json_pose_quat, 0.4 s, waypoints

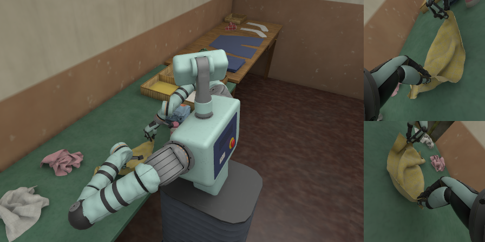R 382 -127 90, 0 0 -100, 72 70 0, 0, tips 11 34 105, 18 40 105, 2 40 105. L 381 98 90, 0 0 -100, -79 61 1, 0, tips 12 -38 105, 18 -42 105, 2 -40 104. Base. Camera -266 730 1016, 38 -70 -60, -87 -49 2
{"right": {"position": [0.382, -0.127, 0.090], "rotation": [0.000, -0.390, -0.921, 0.002], "gripper": 0.000, "thumb": [0.011, 0.034, 0.105], "index": [0.018, 0.040, 0.105], "middle": [0.002, 0.040, 0.105]}, "left": {"position": [0.381, 0.098, 0.090], "rotation": [0.001, 0.439, -0.898, -0.003], "gripper": 0.000, "thumb": [0.012, -0.038, 0.105], "index": [0.018, -0.042, 0.105], "middle": [0.002, -0.040, 0.104]}, "base": [0.000, 0.000, 0.000]}

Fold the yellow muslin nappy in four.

{"right": {"position": [0.396, -0.130, 0.125], "rotation": [-0.001, -0.392, -0.920, -0.002], "thumb": [0.016, 0.064, 0.088], "index": [0.015, 0.020, 0.094], "middle": [0.004, 0.031, 0.100]}, "left": {"position": [0.394, 0.114, 0.125], "thumb": [0.016, -0.067, 0.088], "index": [0.016, -0.023, 0.095], "middle": [0.004, -0.032, 0.100]}, "base": [0.000, 0.001, 0.000]}
